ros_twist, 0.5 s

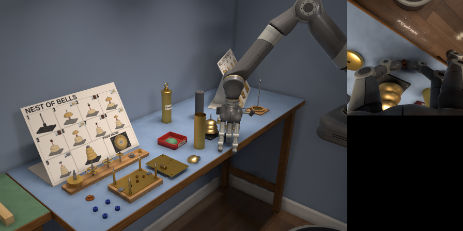R 485 291 6, 0 1 -100, -60 80 1, 11, tips 0 -20 158, 30 108 170, 0 14 161, -30 115 165. Camera -372 1380 701, 69 -61 -39, -66 -75 0

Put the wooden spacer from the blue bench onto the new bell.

twist: {linear: {x: 0.001, y: -0.001, z: 0.043}, angular: {x: 0.00, y: 0.00, z: 0.00}}
gripper: {position: 0.000}
thumb: {thumb_x: 0.000, thumb_y: 0.000, thumb_z: 0.000}
index: {index_x: 0.000, index_y: 0.000, index_z: 0.000}
middle: {middle_x: 0.000, middle_y: 0.000, middle_z: 0.000}
ring: {ring_x: 0.000, ring_y: -0.005, ring_z: 0.003}
